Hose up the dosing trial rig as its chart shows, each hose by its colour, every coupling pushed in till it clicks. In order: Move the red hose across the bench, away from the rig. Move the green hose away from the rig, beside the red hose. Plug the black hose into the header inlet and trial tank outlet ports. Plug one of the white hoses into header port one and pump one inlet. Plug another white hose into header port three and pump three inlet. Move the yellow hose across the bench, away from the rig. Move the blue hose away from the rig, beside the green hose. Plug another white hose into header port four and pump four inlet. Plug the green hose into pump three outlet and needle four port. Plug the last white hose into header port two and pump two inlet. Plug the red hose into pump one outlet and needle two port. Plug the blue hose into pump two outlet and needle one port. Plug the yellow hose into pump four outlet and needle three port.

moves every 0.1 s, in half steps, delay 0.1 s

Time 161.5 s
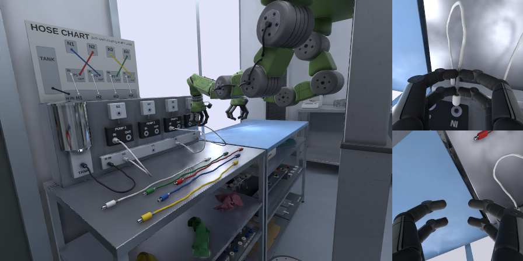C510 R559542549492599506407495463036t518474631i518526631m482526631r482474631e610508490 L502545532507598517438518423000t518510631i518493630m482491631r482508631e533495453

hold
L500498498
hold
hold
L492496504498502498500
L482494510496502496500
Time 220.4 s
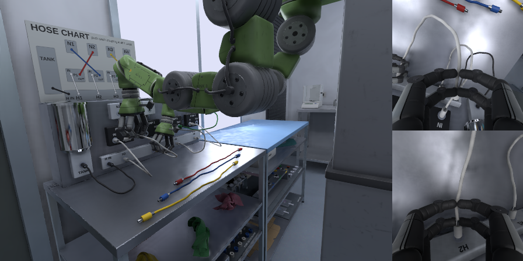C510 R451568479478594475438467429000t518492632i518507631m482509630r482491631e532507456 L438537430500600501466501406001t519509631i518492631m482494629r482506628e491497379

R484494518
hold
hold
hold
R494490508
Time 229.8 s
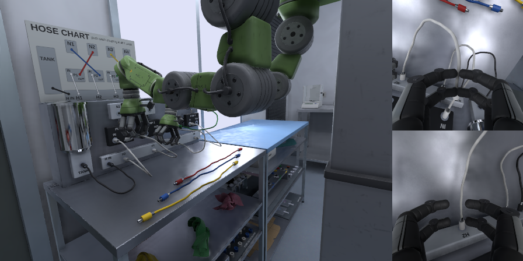C510 R461557479482596477435471430028t518478631i518522631m482522631r482478631e536507455 L439538432500600500463500407001t519509631i518492631m482494629r482506628e491497379

R608450481510518490500 L520500520500512502500
R610452481512518490500 L522498526500512500500
R612456483512520490500e574508460 L524500534500514500500e500496512
R616466489514524494500e582506453 L530502554500520500500
R618480495516530496500e592506445 L538504576500524500500
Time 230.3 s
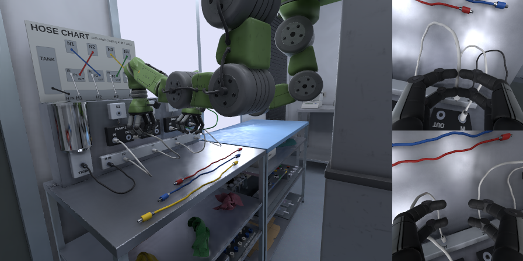C510 R490545475484598492422482440036t518474631i518526631m482526631r482474631e558511443 L445538440500600500452500412001t519509631i518492631m482494629r482506628e493497383

R620488499518532498500 L543504590502526500500
R616494501520532500500 L543508594502528500500
R592494501516526500500 L527512584502522500500
R560498500510518498500 L506520566502514500500
R530500498 L488524544502508500500
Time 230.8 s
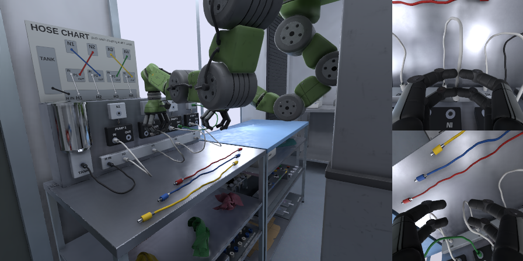C510 R518541476482598512409488461036t518474631i518526631m482526631r482474631e582516427 L453541464501600499433500425001t519509631i518492631m482494629r482506628e492494398

L482520526
R502500496500502498500 L484512512
L492506504
hold
hold
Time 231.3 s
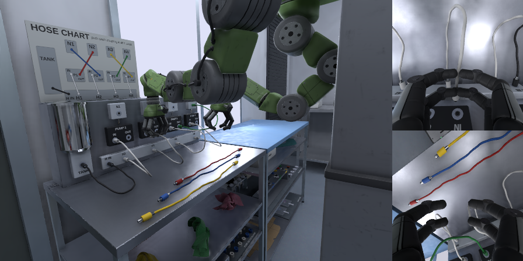C510 R521542476484598513407490464036t518474631i518526631m482526631r482474631e585516425 L450545470501600499432500427001t519509631i518492631m482494629r482506628e489494404

L500498498
hold
hold
hold
hold
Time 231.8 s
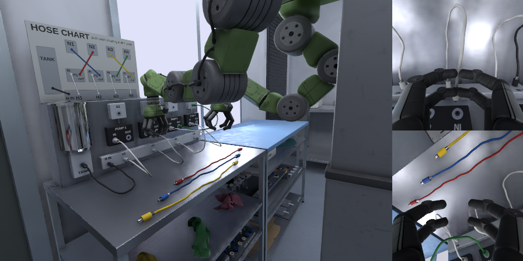C510 R521542476484598513407490464036t518474631i518526631m482526631r482474631e585516425 L450545470501600500432500427001t519509631i518492631m482494629r482506628e489494404

L500498496
R500500498
hold
hold
hold
L494496506506496506500
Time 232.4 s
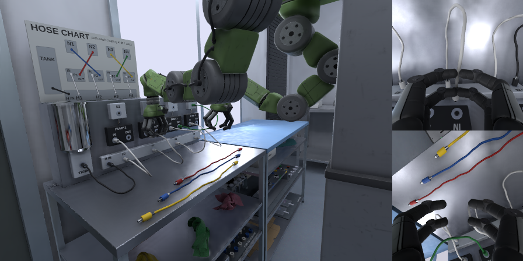C510 R521542476484598513407490464036t518474631i518526631m482526631r482474631e585516426 L450545469501600500432500427001t519509631i518492631m482494629r482506628e489494404

L486496512510492512500
L486498514508494510500
L488498512
L490496508
L492498504
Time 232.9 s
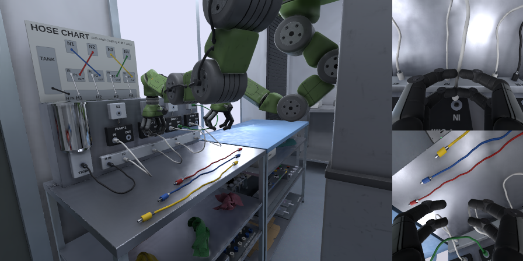C510 R521542476484598513407490464036t518474631i518526631m482526631r482474631e585516425 L446545473495600504434500424001t519509631i518492631m482494629r482506628e489495404

hold
hold
hold
L488500506
L484500510t500491494i500515491m500510494r500490494
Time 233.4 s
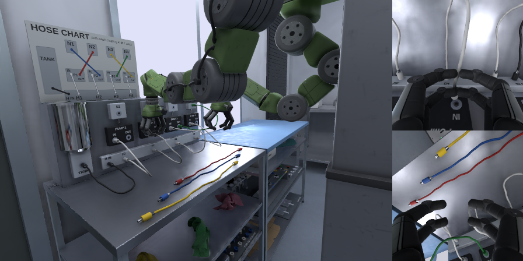C510 R521542476484598513407490464036t518474631i518526631m482526631r482474631e585516426 L446545473495600505434500425001t519509630i518492631m482494628r482506628e488495405

L480498512t500488492i500519487m500514491r500486491
L480502512r500486491
hold
hold
hold
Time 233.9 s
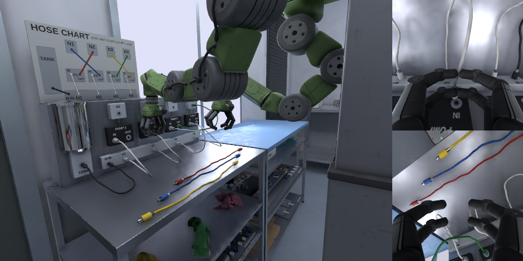C510 R522541475484598514407490464036t518474631i518526631m482526631r482474631e585516426 L446545473494600505434500425000t519509630i518493630m482494627r482505628e488494406

hold
L488504506
L496500498
L514498484498496498500
R498500500 L532490466498490498500
L540478440498478496500e526518460
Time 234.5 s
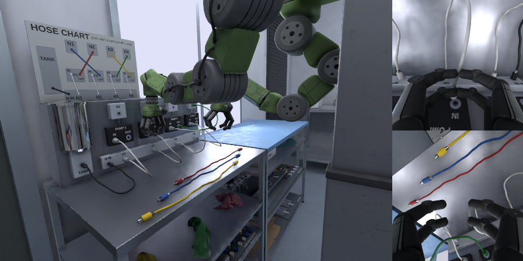C510 R520542476484598513407490464036t518474631i518526631m482526631r482474631e584516426 L446545472494600505435500424000t519509630i518493630m482494628r482505628e489496403

L539466418498464494500
L533464404496452492500
L523472398496444490500t500488492
L507488396498440494500
L495504396500440498500
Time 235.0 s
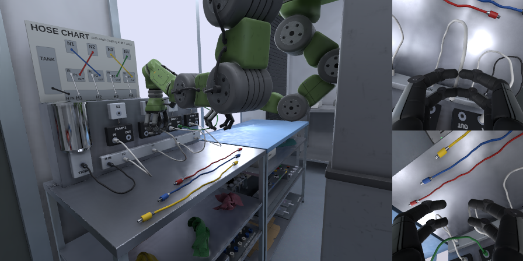C510 R521542476484598513407490464036t518474631i518526631m482526631r482474631e585516425 L455538454497600503460502408000t519509630i518493630m482494628r482505628e497497387

L489518394504440500500
L487526390506440502500
L489534392506442502500
L489540396504444502500
L485554402498446498500
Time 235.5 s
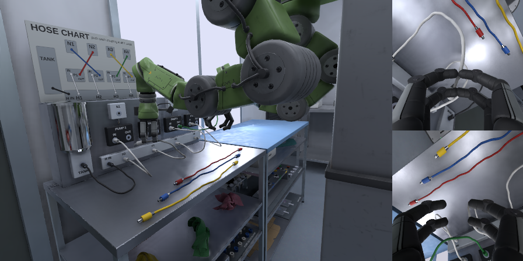C510 R521542476484598513407490464036t518474631i518526631m482526631r482474631e585516426 L453543423494600507520508402000t519509630i518493630m482494628r482505628e507502365

L481568412494450496500
L479578418492454494500
L481582422492458494500
L484578434494464494500
L486568448496472496500
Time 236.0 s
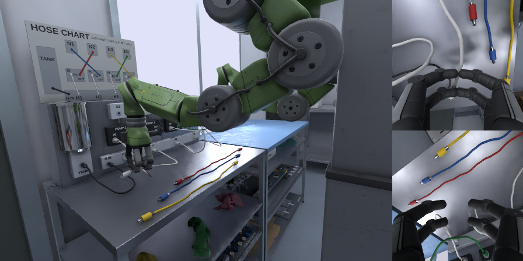C510 R521542476484598513407490464036t518474631i518526631m482526631r482474631e585516426 L447562399496600500561503421000t519509630i518493630m482494628r482505628e513509356

L488554466498482500500
L492540482498490502500
L498526494500496502500
L500514500
L502504500
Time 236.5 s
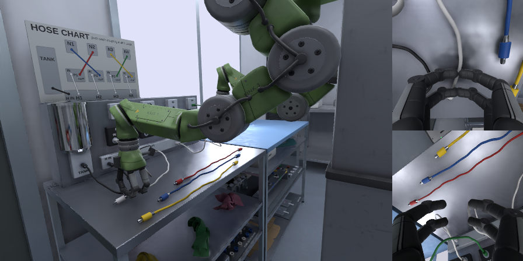C510 R521542476484598513407490464036t518474631i518526631m482526631r482474631e585516426 L444575391499600498573499432000t519509630i518493630m482494628r482505628e513513355

Lm500514492
hold
hold
Lt500487492r500486491
hold
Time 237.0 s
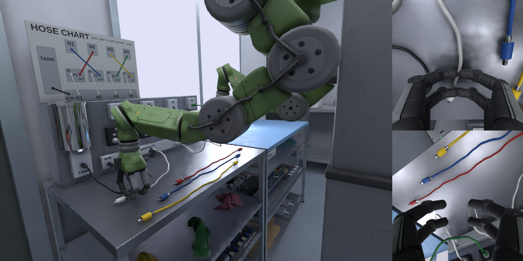C510 R521542476484598513407490464036t518474631i518526631m482526631r482474631e585516426 L444576391498600498573500432000t519509630i518493630m482495628r482505628e513514355

L502500500i500519487
Lm500514491
Lr500485491
hold
hold
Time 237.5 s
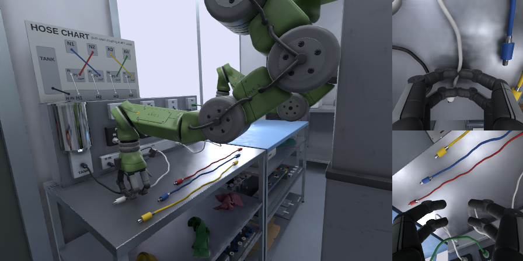C510 R521542476484598513407490464036t518474631i518526631m482526631r482474631e585516426 L444576391498600498573500432000t519508631i518493631m482495628r482505628e513514355

Lt500489493i500517489m500512493r500488492
Lt500498496i500506494m500502497r500498497
Lt500508500i500492499m500490502r500510501
Lt500512501i500487500m500485503r500514502
Lt500512501i500486500
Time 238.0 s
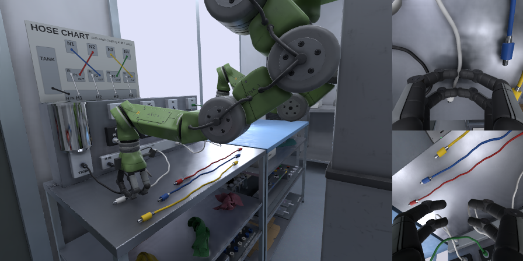C510 R521542476484598513407490464036t518474631i518526631m482526631r482474631e585516426 L444576391498600498573500432001t518509630i518492630m482494628r482506628e513514355

Lt500506500i500492501
Lt500501499m500497500
hold
Lt500499500i500501500r500501500
hold
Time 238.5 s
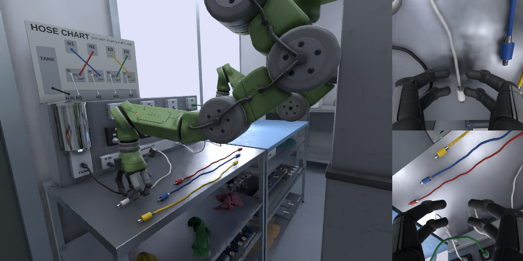C510 R521542476484598513407490464036t518474631i518526631m482526631r482474631e585516426 L444576391498600498573500432025t518520630i518479631m482480630r482520630e513514355

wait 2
L502496500500502500500
L500492500500504500500
L500486500500512500500t500506500i500494500m500494500r500506500
L498476502500522500500
L496472502500524500500
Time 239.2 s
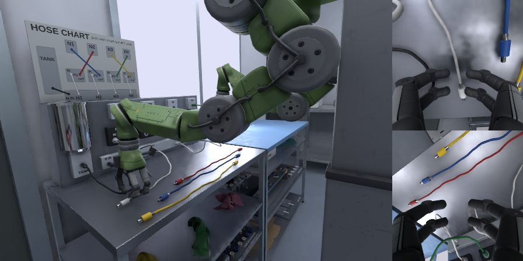C510 R521542476484598513407490464036t518474631i518526631m482526631r482474631e585516426 L444575392498600498570500429026t518521631i518479631m482479630r482521630e513513355

L496478502500518500500
L498486500500510500500
hold
L502498498500502500500
hold
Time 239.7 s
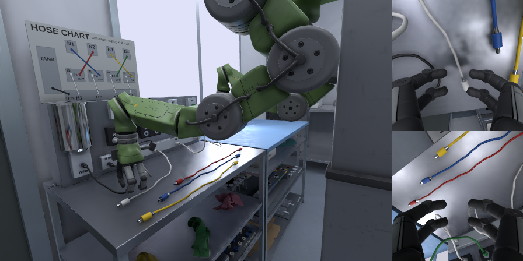C510 R521542476484598513407490464036t518474631i518526631m482526631r482474631e585516426 L443570392498600499559500419036t519526631i518474631m482474631r482526631e512512355

hold
L504500498500492500500
L504502498500482500500
L508504496500470500500
L510504494500462500500e506508496
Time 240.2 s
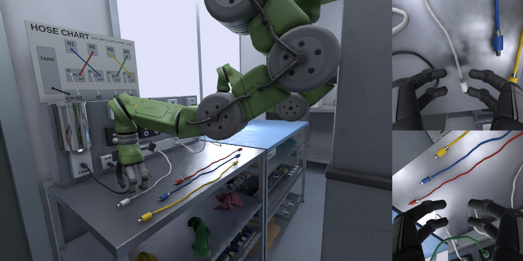C510 R521542476484598513407490464036t518474631i518526631m482526631r482474631e585516426 L444571392498600498566500425036t519526631i518474631m482474631r482526631e512512355

Re498500500 L510502494500466500500e506512498
L508502496500476500500
hold
hold
L500498500500500500500
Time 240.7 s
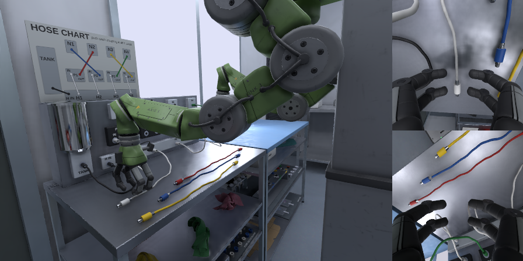C510 R521542476484598513407490464036t518474631i518526631m482526631r482474631e585516426 L445571391498600498581500441036t519526631i518474631m482474631r482526631e513513354

hold
L502500498t500496500i500503500m500503500r500497500
L502506498500498500500t500493500i500505500m500505500r500495500
L502512500500496500500t500494500i500505500
L500518502500494500500i500505500m500505500r500495500
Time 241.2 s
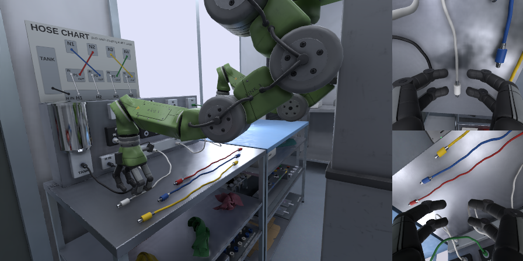C510 R521542476484598513407490464036t518474631i518526631m482526631r482474631e585516426 L445572391499600498582500442028t519521631i518477631m482477631r482523630e513513354

L500524502i500505500m500505500r500495500
L500524502500496502500t500499500
L502520500t500498500
L502514498t500500499i500503499m500502499r500498499
L502510498t500498498i500506497m500506497r500494497
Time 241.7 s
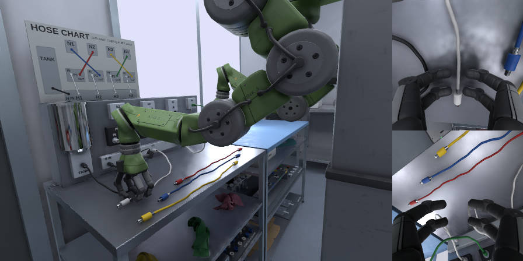C510 R520542476484598513407490464036t518474631i518526631m482526631r482474631e585516426 L445578391498600497584500445020t519518631i518483631m482483630r482517630e513515355

Lt500501500i500501500m500501500r500499500
L502502500t500498500i500503499m500503499r500497499
Lt500498502i500501502m500500502r500500502
Lt500496501i500503501m500503501r500497501
Lt500496501i500503501m500503501r500497501
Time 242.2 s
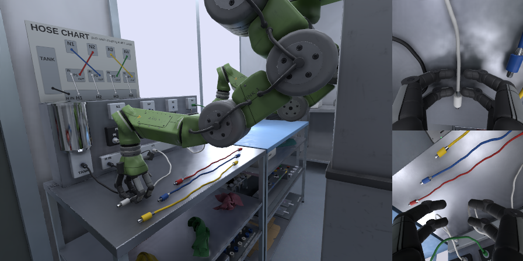C510 R521542476484598513407490464036t518474631i518526631m482526631r482474631e585516426 L445579392498600498584500445013t518516630i518487630m482486630r482514630e513516355

L502502498t500496500i500504500m500505500r500495500
Lt500496500i500504500m500505500r500495500
Lt500496501i500504501m500505500r500495500
Li500504501m500499500r500501500
Lt500496500i500505500
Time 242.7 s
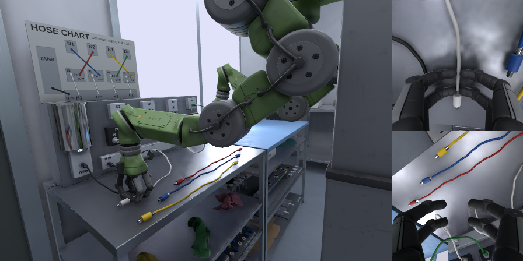C510 R521542476484598513407490464036t518474631i518526631m482526631r482474631e585516426 L445579392498600498584500445004t519511631i518491631m482490631r482510631e513516355

Lt500495500i500506500m500499499
Lt500500499i500501499m500501499r500499499
Lt500498498i500505497m500505498r500495498
Lt500496496i500508495m500509496r500491496
Lt500494496i500510494m500510495r500490495
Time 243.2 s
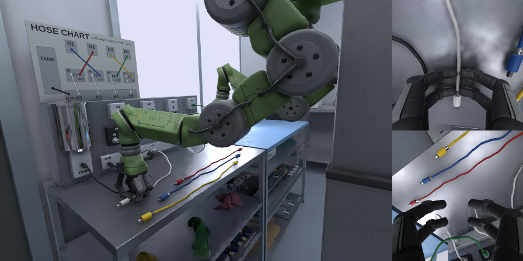C510 R521542476484598513407490464036t518474631i518526631m482526631r482474631e585516426 L445579392498600498584500445002t519510630i518492631m482490630r482510630e513516355

Lt500494497
hold
L504496498
L504484500500502500500
L506458508500504500500
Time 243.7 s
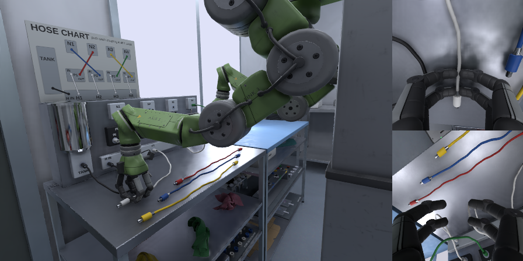C510 R521542476484598513407490464036t518474631i518526631m482526631r482474631e585516426 L445579391498600498584500445001t519509630i518492630m482491630r482510630e513516355

L512434518502508500500
L520420532502522502500
L524414546504538504500
L526414556504550506500
L526416562504556506500
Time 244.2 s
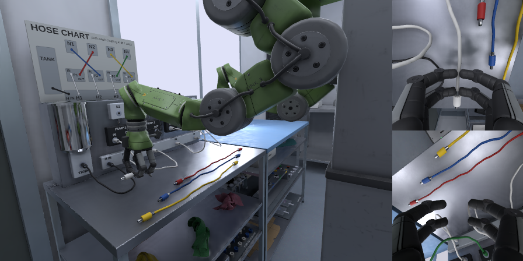C510 R521542476484598513407490464036t518474631i518526631m482526631r482474631e585516426 L449559400495600501570504428001t519509630i518492630m482491630r482510630e514510355

L526424566504558506500
L526434570504558508500
L526448572502558510500
L526458576502558510500
L526466576500558510500
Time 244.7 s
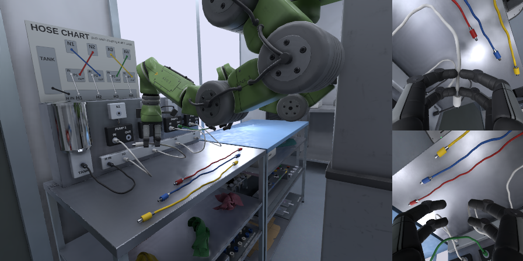C510 R521542476484598513407490464036t518474631i518526631m482526631r482474631e585516426 L456542419489599507522510403001t519509630i518492630m482491630r482510630e512505359

L528468576500558510500
L526472576498556508500
L527476578496556504500
L523482578490556496500
L518486576486554488500
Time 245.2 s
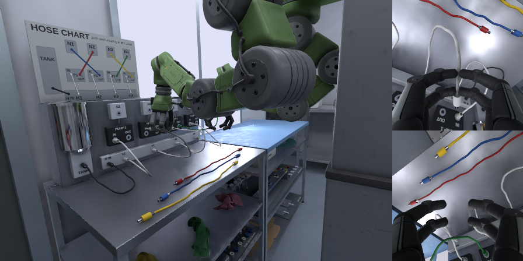C510 R521542476484598513407490464036t518474631i518526631m482526631r482474631e585516426 L463535441488599510468506405001t519509630i518492630m482491630r482509630e508503371

L510494574484548486500
L498504574486540488500
L474520570490526490500
L454534562494514492500
L446540550
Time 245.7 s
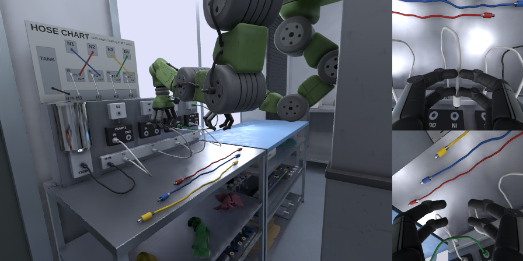C510 R521542476484598513407490464036t518474631i518526631m482526631r482474631e585516426 L461537461501600498437499423001t519509630i518492630m482491630r482509630e498493394

L450538540502500500500
L462530526
L476520514
L486512504
L494504500
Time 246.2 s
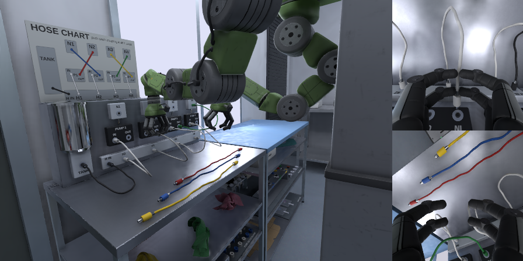C510 R521542476484598513407490464036t518474631i518526631m482526631r482474631e585516425 L451545470503600497435500424001t519509630i518492630m482490630r482509630e489492405

L498502500
hold
hold
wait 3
L502498496
hold
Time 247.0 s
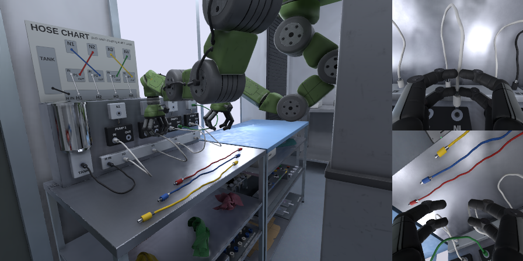C510 R521542476484598513407490464036t518474631i518526631m482526631r482474631e585516425 L451546470502600498436500423001t519509630i518492630m482490630r482509630e488492405

L500498496
hold
hold
hold
L492496504502500502500
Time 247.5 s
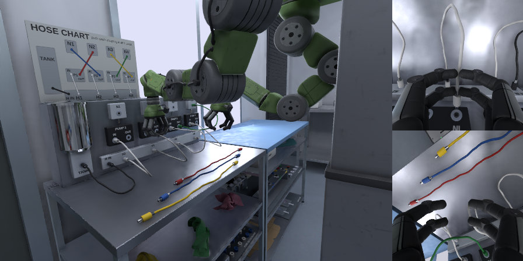C510 R521542476484598513407490464036t518474631i518526631m482526631r482474631e585516425 L450546470502600498436500423001t519509630i518492630m482490630r482509630e488493405

L482494512504500504500
L482494514
L486496512
L490498508
L492498504
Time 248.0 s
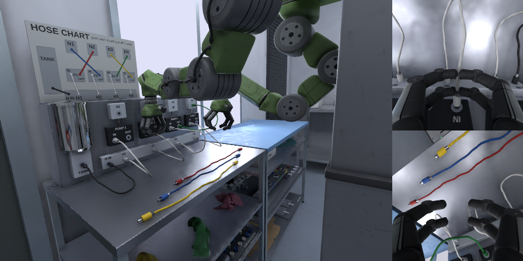C510 R521542476484598513407490464036t518474631i518526631m482526631r482474631e585516425 L447545473501600499436500423001t519509630i518492630m482490630r482509630e486491408

hold
hold
hold
L492498504t500493496i500511494m500511494r500490495
L486496510t500489493i500517489m500516489r500484490
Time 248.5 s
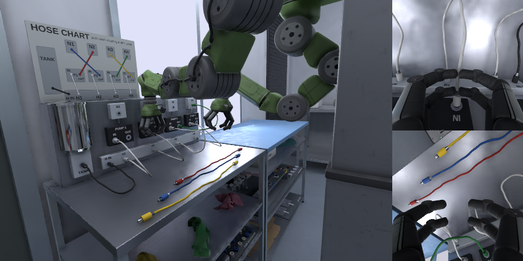C510 R521542476484598513407490464036t518474631i518526631m482526631r482474631e585516425 L446545474501600499436500423001t519509630i518492630m482490630r482509630e486490408

L486496510t500488492i500518488m500518488r500483489
L488496506
hold
hold
L492494506502500500500
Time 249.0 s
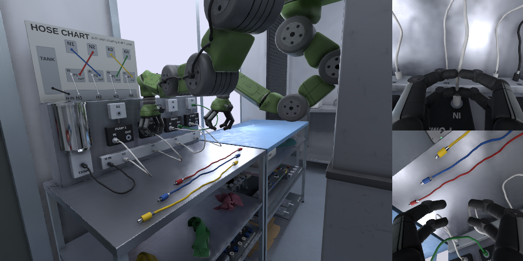C510 R521542476484598513407490464036t518474631i518526631m482526631r482474631e585516426 L445545475501600499436500424000t519509630i518493630m482491630r482508629e484489410

L490494508
hold
L490494506
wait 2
Lt500490493i500515490m500516490r500486491
L492494504t500498497i500505495m500506495r500496496
L494494502t500507500i500492500m500494500r500507500
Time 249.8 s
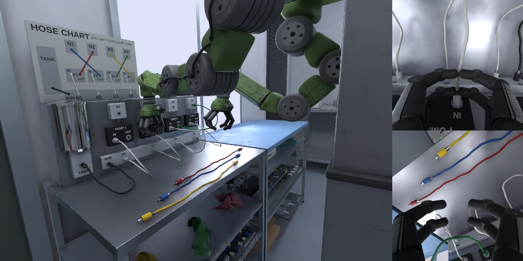C510 R521542476484598513407490464036t518474631i518526631m482526631r482474631e585516426 L445545475500600500435500424000t519509630i518493630m482491630r482508630e484489410

L496494500t500511501i500487501m500489500r500511501
L500486496t500511501i500486501m500489500r500512501
L508478490t500506501i500492501r500511502
R504500498500502500500 L524474476500494500500t500501500m500497501r500504501e516512480
R508502500498506500500 L540472464502488502500e528522468
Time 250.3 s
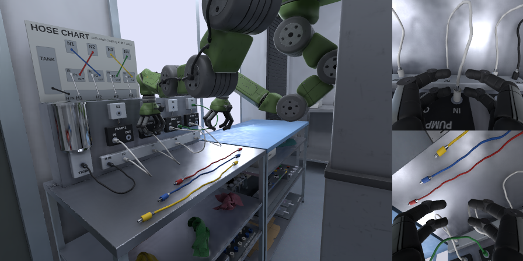C510 R520542477484598513407490464036t518474631i518526631m482526631r482474631e585516426 L445543475500600500436500423025t519521631i518480630m482480630r482520630e485489409

R512506502496514498500 L558486444502480502500t500505500i500494500m500495500r500504500e544536450
R514510506496522498500 L574502428504470502500m500495500
R510514510494526498500 L581514417504464502500
R504514512492526496500 L585518413504462502500
R492514514492526496500 L587520413504462502500
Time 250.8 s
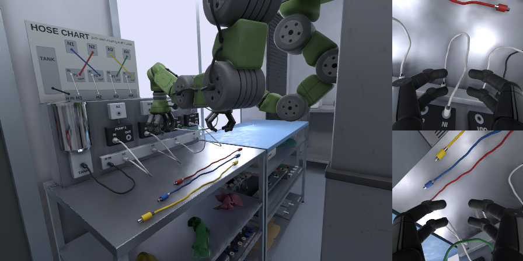C510 R523545478487599511403490478036t518474631i518526631m482526631r482474631e584516426 L460541459497600504454502411035t519525631i518475631m482475631r482525631e498499391

R482516514494526498500 L583522415504460502500
R482518518494530498500 L570524424502456500500e549526418
R492520524494532496500e478498520 L554528434500452498500e534532438
R520522530494536496500 L532532446498446494500e522524456
R548524534494538498500 L516534456496442492500e512508468
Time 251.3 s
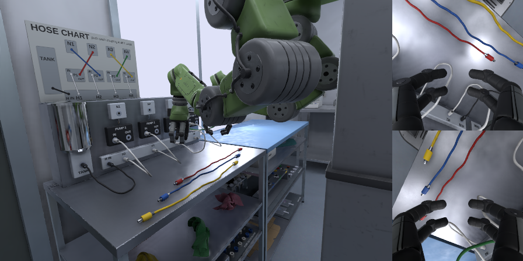C510 R520550483494600506400493506036t518474631i518526631m482526631r482474631e578516432 L480547439492599507492506401036t519526631i518474631m482474631r482526631e514509367

R562528536494540498500 L508536458496440490500e510504474
R566528534496540496500 L506536460498440492500
R568528532496540494500 L506536462498442492500
R568530530496540494500 L506538464496442494500
R564542526498538496500 L504546468496446496500
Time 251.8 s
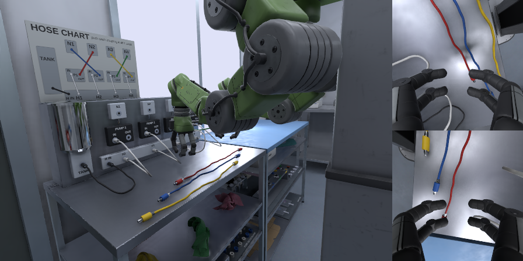C510 R536557493498600502409498542036t518474631i518526631m482526631r482474631e580519432 L482557428497600502546503411036t519526631i518474631m482474631r482526631e517510359

R554550520500532496500 L504552474498454500500
R534544512502522496500 L504546480498466502500
R516532506504514496500 L504534488498480502500
R504516502 L502518494500492500500
L500504496500498500500
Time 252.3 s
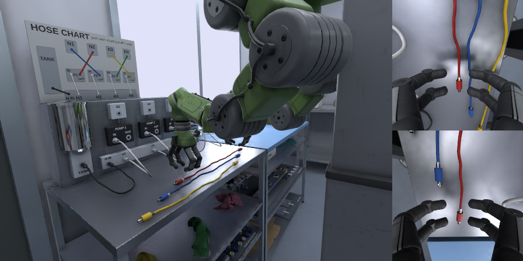C510 R548569498502600501424501564036t518474631i518526631m482526631r482474631e582525431 L483569422498600498575500434036t519526631i518474631m482474631r482526631e519513354

L500498498
hold
R502498498
hold
R502498498
R502498498
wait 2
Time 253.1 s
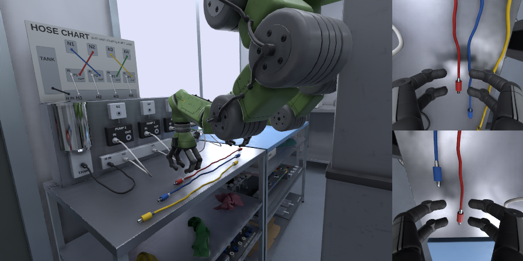C510 R548569498502600502424500565036t518474631i518526631m482526631r482474631e582526431 L483569422498600498576500435036t519526631i518474631m482474631r482526631e519513354

R500506500500504500500t500507500i500495500m500495500r500505500 L502506498t500493500i500505500m500505500r500495500
R496514502500506500500 L504514498500498500500
R494522504500510500500i500495500m500495500r500505500 L506524500i500505500m500505500r500495500
R494528506500512502500i500495500m500495500r500505500 L506530500500496500500i500505500m500505500r500495500
R496530504t500501500i500495500m500495500r500504500e500506500 L504530500t500499500i500505500m500504500r500495500
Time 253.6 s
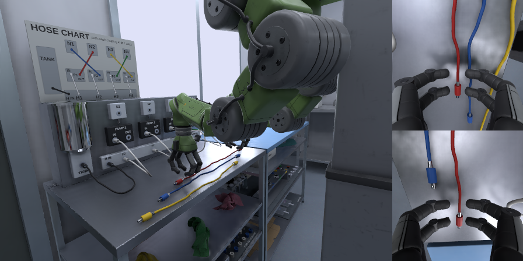C510 R547573499502600501428501569025t518481631i518521631m482521631r482479631e581527431 L484573422498600498577500436025t519519631i518479631m482479631r482521631e519514354

R498526502502504500500t500501500e502498498 L502526500t500499500e502520498
R500520498t500498500i500499500m500499500r500501500 L502520498t500502499i500501499r500499499
R502514498t500501499i500496498m500496498r500504498 L502514496t500499498i500504498m500505498r500496498
R502506498t500501500i500499500m500499500r500501500 Lt500499500i500501500m500501500r500500499
Rt500502499i500497499m500497499r500502499 Li500502500m500502499r500498499
